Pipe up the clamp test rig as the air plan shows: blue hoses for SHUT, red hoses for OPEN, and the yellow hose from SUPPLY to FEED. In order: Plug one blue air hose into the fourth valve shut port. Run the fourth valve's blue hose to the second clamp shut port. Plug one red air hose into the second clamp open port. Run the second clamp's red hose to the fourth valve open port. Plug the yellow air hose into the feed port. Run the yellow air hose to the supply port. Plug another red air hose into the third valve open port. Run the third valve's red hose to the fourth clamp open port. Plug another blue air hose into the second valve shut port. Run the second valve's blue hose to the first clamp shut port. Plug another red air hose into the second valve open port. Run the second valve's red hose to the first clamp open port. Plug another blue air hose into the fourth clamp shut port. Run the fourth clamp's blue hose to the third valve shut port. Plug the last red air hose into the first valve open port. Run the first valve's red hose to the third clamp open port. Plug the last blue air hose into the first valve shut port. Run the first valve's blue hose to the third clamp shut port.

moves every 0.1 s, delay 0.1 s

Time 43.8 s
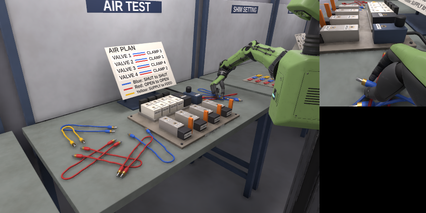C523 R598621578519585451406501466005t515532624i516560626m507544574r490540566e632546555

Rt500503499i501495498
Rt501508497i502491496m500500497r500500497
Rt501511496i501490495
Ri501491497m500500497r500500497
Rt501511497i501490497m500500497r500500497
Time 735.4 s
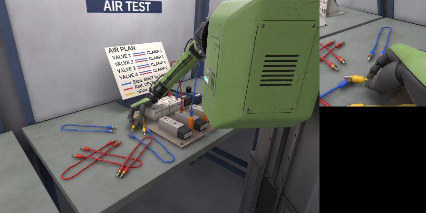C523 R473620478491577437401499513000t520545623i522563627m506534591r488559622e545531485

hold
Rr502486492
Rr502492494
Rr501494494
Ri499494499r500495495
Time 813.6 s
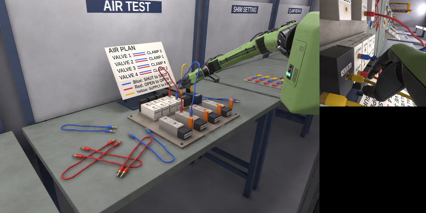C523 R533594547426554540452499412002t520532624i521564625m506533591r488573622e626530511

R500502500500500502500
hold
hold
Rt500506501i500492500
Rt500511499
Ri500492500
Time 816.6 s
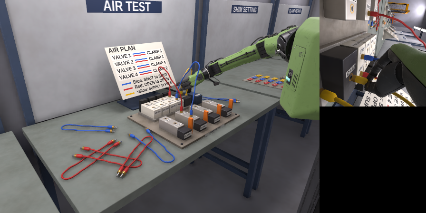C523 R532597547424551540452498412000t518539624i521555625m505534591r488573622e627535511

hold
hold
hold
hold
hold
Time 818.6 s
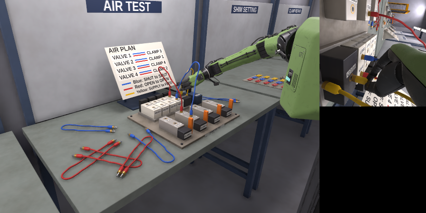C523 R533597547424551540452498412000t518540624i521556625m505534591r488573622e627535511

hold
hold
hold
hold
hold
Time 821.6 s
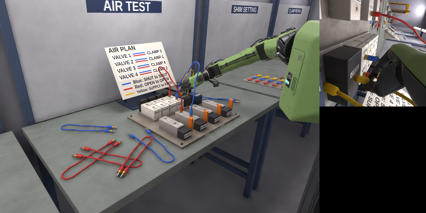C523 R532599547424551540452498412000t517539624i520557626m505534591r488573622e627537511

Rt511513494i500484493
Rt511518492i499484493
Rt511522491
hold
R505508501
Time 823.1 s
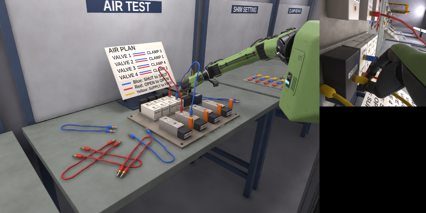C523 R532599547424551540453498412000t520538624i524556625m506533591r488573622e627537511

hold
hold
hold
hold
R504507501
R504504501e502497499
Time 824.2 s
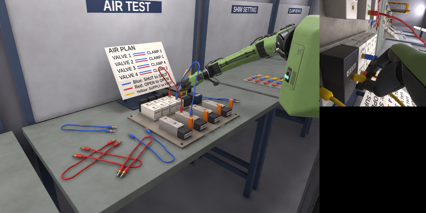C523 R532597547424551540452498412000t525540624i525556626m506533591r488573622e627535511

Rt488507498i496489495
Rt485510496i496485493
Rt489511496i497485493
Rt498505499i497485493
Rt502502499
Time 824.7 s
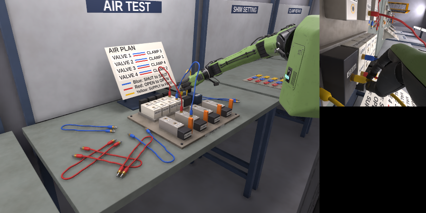C523 R532598547424551540452498412000t517541624i522554625m505534591r488573622e628535511

Rt503502499i499485493
Rt503502499
Rt503492500i498508500
Ri497508500
hold
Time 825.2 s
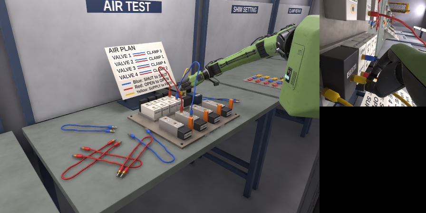C523 R532598547424551540452498412000t518539624i520553624m505533591r488573622e628535511

Ri500508500
Ri502504501
Ri503502501
hold
hold
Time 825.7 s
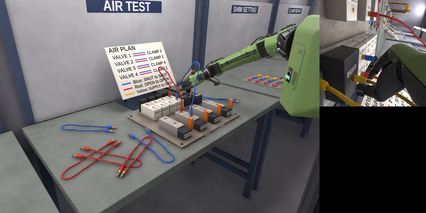C523 R533598547424552540452498412001t520532624i520564625m506533591r488573622e628534511

hold
hold
hold
hold
hold
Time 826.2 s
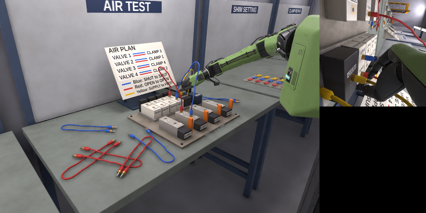C523 R533598547424552540452498412001t520532624i521563625m506533591r488573622e628534511

hold
hold
hold
hold
hold
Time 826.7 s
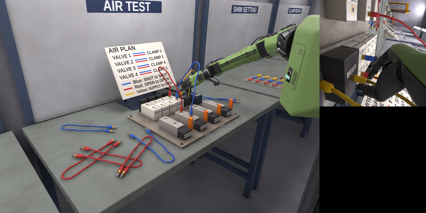C523 R533597547424552540452498412001t520532624i521563625m506533591r488573622e627534511

hold
hold
hold
hold
hold
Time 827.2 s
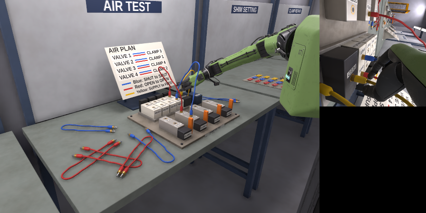C523 R533597547424552540452498412001t520532624i521563625m506533591r488573622e628534511

hold
R500499500
R500498500500499500500
R500497500
R500497500501499500500
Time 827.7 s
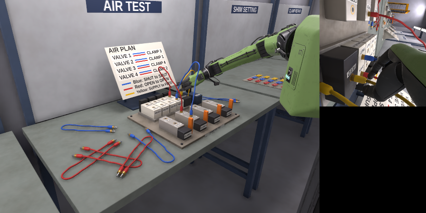C523 R533597547424552540452498412001t520532624i521563625m506533591r488573622e627534511

R500497500
R500497500500499500500
hold
hold
hold
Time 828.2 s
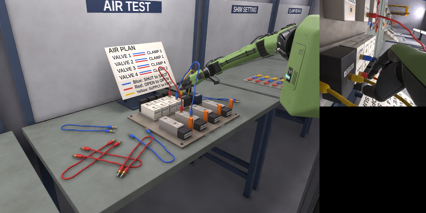C523 R533596547423551539454498411001t520532624i521563625m506533591r488573622e627533511

Rt499506501i500492500
Rt500508500
Ri500492500
hold
hold
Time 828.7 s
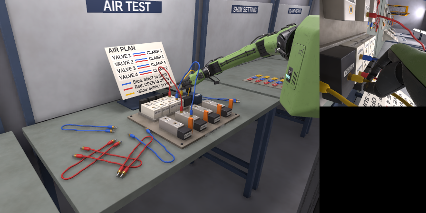C523 R533596547423551539454498411000t520538625i521557626m506533591r488573622e627533511

hold
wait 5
R500501501
hold
hold
hold
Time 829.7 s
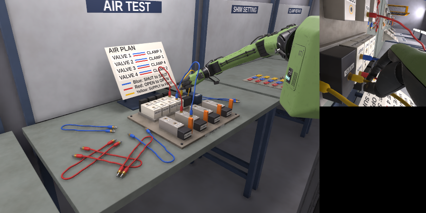C523 R533596547423551539454498411000t520537625i521556626m506533591r488573622e627534511

hold
R501500500
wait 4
R500497500e500495500
R500494500e500492500
R500493500e500492500
hold
hold
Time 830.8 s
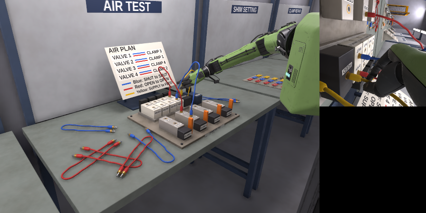C523 R533594547424552539454498411000t521538625i521557626m506533591r488573622e627532511

hold
R500498499
hold
hold
hold
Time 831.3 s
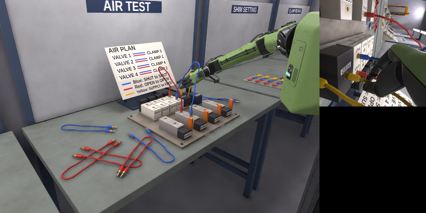C523 R533594547423551538454498411000t521538625i521557626m506533591r488573622e627531511

hold
hold
hold
hold
hold
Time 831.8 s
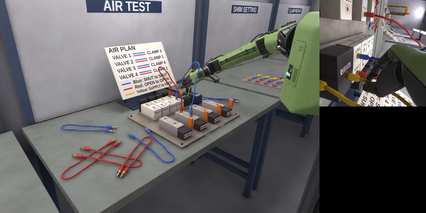C523 R533594547423551538454498411000t521538625i521557626m506533591r488573622e627531511

hold
Rt499492500i500508500
hold
Rt499493500
R500500500i500503499
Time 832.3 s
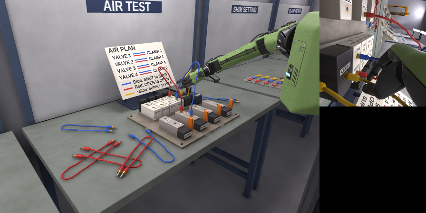C523 R533594547423551538454498411000t520533625i521562626m506533591r488573622e627531511

hold
hold
hold
hold
hold
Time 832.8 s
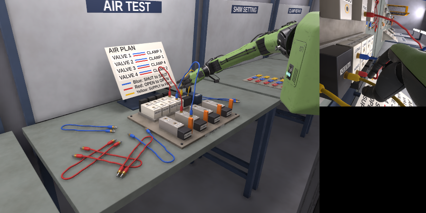C523 R533594547423551539454498411004t520530625i521565625m506533591r488573622e627531511

hold
hold
R502500499501499500500
R504500498501497500500
R506499497500496500500
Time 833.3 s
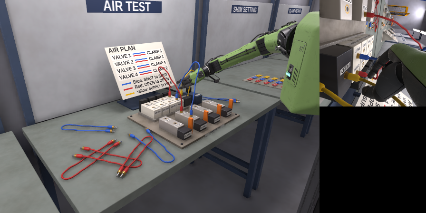C523 R533594547423551538455498411004t520530625i521565625m506533591r488573622e627531511

R506499497500496500500
R508499496500495500500
R510499496500493499500
R512498496500492499500
R512498496500492500500
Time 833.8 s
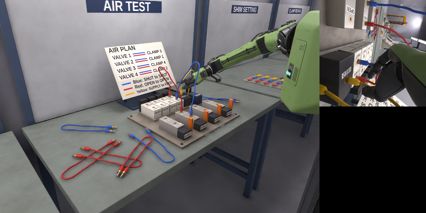C523 R537594545420552531464499407004t520530625i521565625m506533591r488573622e627530511

R512498496500493500500
R511498497500494500500
R510497498500495500500
R509498498500496500500
R508498499500496500500
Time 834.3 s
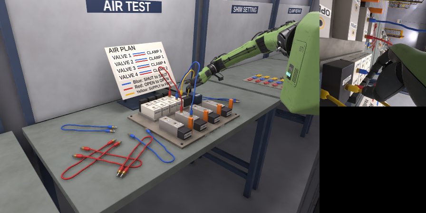C523 R543593544417551520476498403004t520530625i521565625m506533591r488573622e626529512

R506498499500497500500
R505499499500498500500
R504500499
R503499500500499500500
R503499500
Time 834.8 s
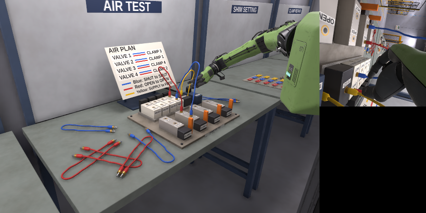C523 R546592543416551515481498402004t520530625i521565625m506533591r488573622e626528512

hold
hold
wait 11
Rt500501500i500499500r500495500
hold
hold
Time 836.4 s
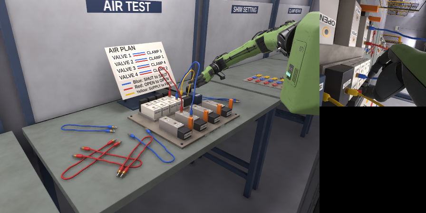C523 R547592543415551515482498402004t520530625i521564625m506533591r488571622e626528512

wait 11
R501501500
R502502501501501500500
R503503503500502500500
R504504504500503500500
R505506505500503500500
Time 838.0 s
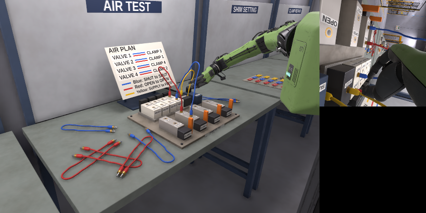C523 R548593544416551516480498402003t520531625i521564625m506533591r488568622e627529511

R505507505501504500500
R505509505500505500500
R505511505500506500500
R505512505500507500500
R504512505500507500500
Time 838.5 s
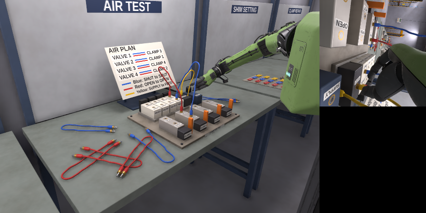C523 R551597547417551523472498404003t520531625i521564625m506533591r488568622e629533510

R502511505500507500500
R501510505500506500500
R499508506500506499500
R497506506500506499500
R495504505500505500500
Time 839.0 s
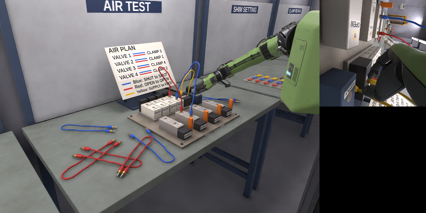C523 R552603551421552533460498408003t520531625i521564625m506533591r488568622e631536509

R494503504500505500500
R494501503500504500500
R495500501501503500500
R496500500
R497499500500501500500
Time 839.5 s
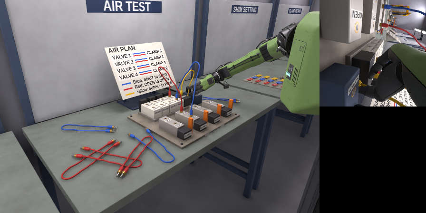C523 R549605553424552540453499412003t520531625i521564625m506533591r488568622e631538509

hold
hold
hold
R498500501500501500500
R496501502500502500500
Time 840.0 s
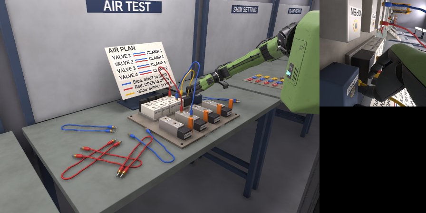C523 R548604553425552541452499412003t520531625i521564625m506533591r488568622e631538509

R495501502500503500500
R494501503500504500500
R494500502500505500500
R495501502500505500500
R496501502500504500500
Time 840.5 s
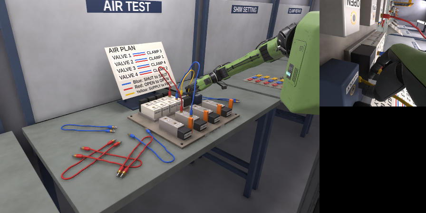C523 R546605555428552546446499416003t520531625i521564625m506533591r488568622e631539508

R496501502
R496500502500502500500
hold
R499499500500501501500
hold
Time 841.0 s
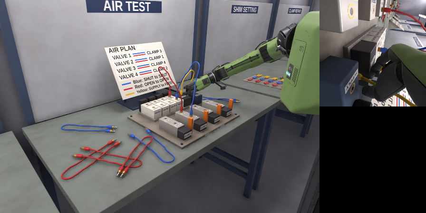C523 R544605556430552549442499418003t520531625i521564625m506533591r488568622e631539508

hold
hold
hold
R501500499
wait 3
Rt500510499i500492500
hold
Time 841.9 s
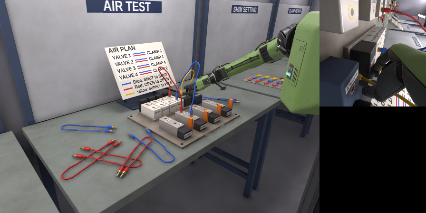C523 R544605556429551549442498418003t520531625i521564625m506533591r488568622e631540508

Ri500492500
hold
hold
hold
hold
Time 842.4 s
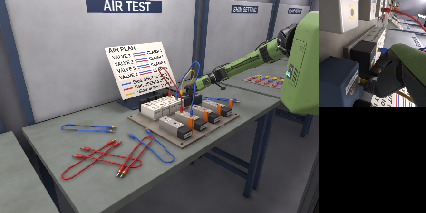C523 R544605556429551549442498418000t520538625i521557626m506533591r488568622e631540508

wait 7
R500498499500499500500
R500496499500498500500
R499494499500497499500
R499492499500497499500
R499490499500496500500
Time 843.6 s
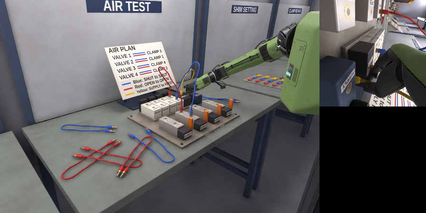C523 R544603555428552546445498417000t520538625i521557626m506533591r488568622e631538509

R500489500500495500500
R500487500500495500500
R500485500500494500500
R500484500500494500500
R502484501500494500500
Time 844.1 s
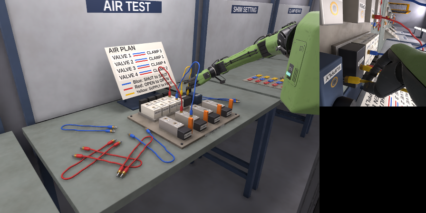C523 R544596555424552539453498412000t520538625i521557626m506533591r488568622e629534510

R503485501500494500500
R505486502501494500500
R507489502500495501500
R509493502499496500500
R510496501499497500500
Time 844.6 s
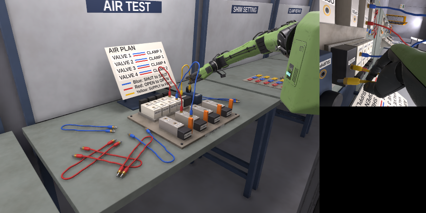C523 R546589556420551531463498407000t520538625i521557626m506533591r488568622e626530511

R510497501500498500500
R509499502500498500500
R507500501
R506500501500499500500
R505499501501499500500
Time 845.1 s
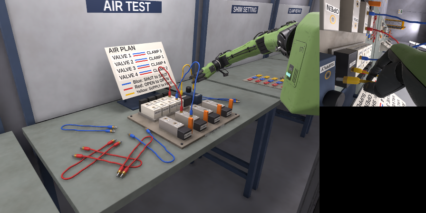C523 R551589557419552528466498406000t520538625i521557626m506533591r488568622e626530511

R504500500
R503500500
R502500500
hold
hold
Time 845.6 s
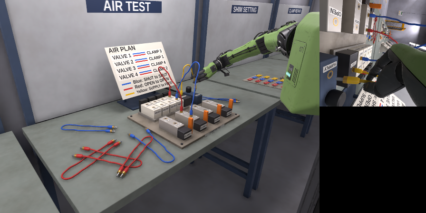C523 R553589557419552527467498406000t520538624i521557626m506533591r488568622e627530511

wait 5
R501499500499501501500
R502498501498502502500
R502498501497503504500
R502499501497503504500
R502500502496503504500
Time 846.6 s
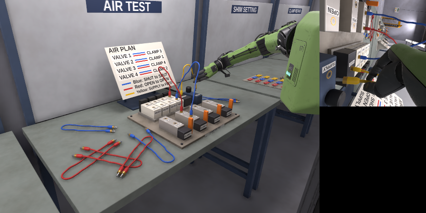C523 R553588558418549528464493407000t520538624i522557626m506533591r488568622e627532511

R501501502496504505500
R501503501496504505500
R502505499496503504500
R502506498
R501505499499501501500
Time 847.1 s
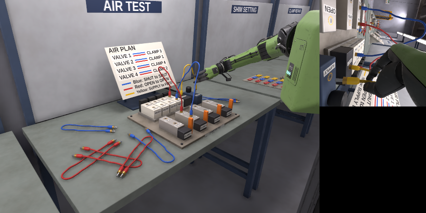C523 R554590558416545530459484410000t520538624i522557626m506533591r488568622e629537509

R500504499
R500504500500501500500
hold
hold
hold
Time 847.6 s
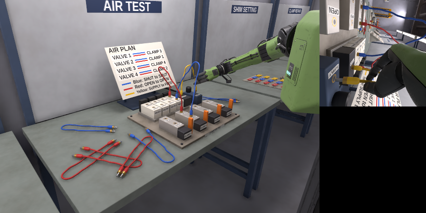C523 R554592558416545531458483411000t520538624i522557626m506533591r488568622e629539509

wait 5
R499500499
R498501498
R498501498
R498501498
R499500499
hold
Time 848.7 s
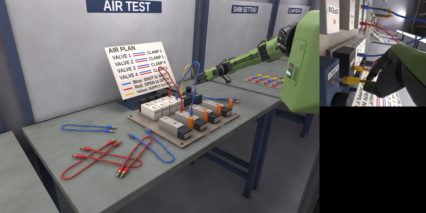C523 R553592558416545531458484411000t520538624i522557626m506533591r488568622e630539509

hold
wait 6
R500501500
R500502500
R501503500
R501502500500501500500
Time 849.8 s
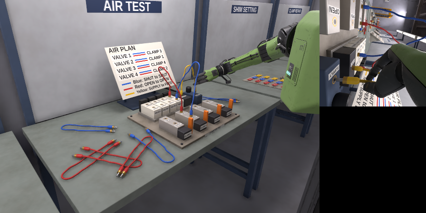C523 R553593557416545531458484411000t520538624i522557626m506533591r488568622e630540509

R500502500
R500502500500501500500
hold
hold
R500500500
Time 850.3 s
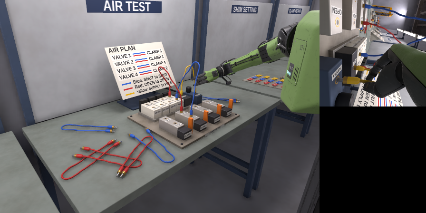C523 R554594558417545532457484411000t520538624i522557626m506533591r488568622e630540508

hold
hold
R501501501500500499500
R501501502501500497500
R501502502502500496500
R502503502502500496500
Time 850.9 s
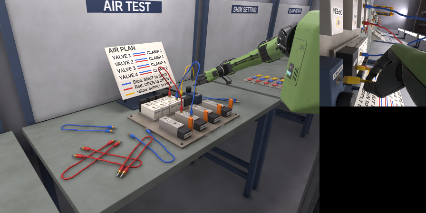C523 R554594558418547533456485411000t520538624i522557626m506533591r488568622e630539509

R502503502501500497500
R501504502501501498500
R500504501
R500504500
hold
